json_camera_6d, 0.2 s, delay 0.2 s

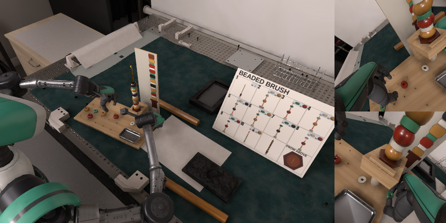R -80 83 1146, -12 65 75, 37 -67 64, 8, tips 18 30 106, 18 62 108, 7 44 66, -10 41 59, -21 41 53. L -266 -24 1166, 1 69 72, -56 60 -57, 23, tips 15 -21 124, 15 -73 125, 6 -44 75, -10 -41 66, -22 -39 60. Base. Camera 1706, -1 -70 -72
{"right": {"position": [-0.080, 0.083, 1.146], "rotation": [-0.919, -0.358, 0.162, 0.374, -0.671, 0.640], "gripper": 0.008, "thumb": [0.018, 0.030, 0.106], "index": [0.018, 0.062, 0.108], "middle": [0.007, 0.044, 0.066], "ring": [-0.010, 0.041, 0.059], "little": [-0.021, 0.041, 0.053]}, "left": {"position": [-0.266, -0.024, 1.166], "rotation": [0.831, 0.397, -0.391, -0.557, 0.600, -0.574], "gripper": 0.023, "thumb": [0.015, -0.021, 0.124], "index": [0.015, -0.073, 0.125], "middle": [0.006, -0.044, 0.075], "ring": [-0.010, -0.041, 0.066], "little": [-0.022, -0.039, 0.060]}, "base": [0.000, 0.000, 0.000]}

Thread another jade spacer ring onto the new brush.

{"right": {"position": [-0.080, 0.083, 1.142], "rotation": [-0.920, -0.358, 0.161, 0.373, -0.670, 0.641], "gripper": 0.007, "thumb": [0.018, 0.030, 0.105], "index": [0.019, 0.059, 0.107], "middle": [0.007, 0.044, 0.068], "ring": [-0.010, 0.041, 0.060], "little": [-0.021, 0.041, 0.054]}, "left": {"position": [-0.266, -0.024, 1.166], "rotation": [0.830, 0.397, -0.391, -0.557, 0.600, -0.574], "gripper": 0.023, "thumb": [0.015, -0.020, 0.124], "index": [0.016, -0.073, 0.125], "middle": [0.006, -0.043, 0.074], "ring": [-0.010, -0.041, 0.066], "little": [-0.021, -0.038, 0.059]}, "base": [0.000, 0.000, 0.000]}
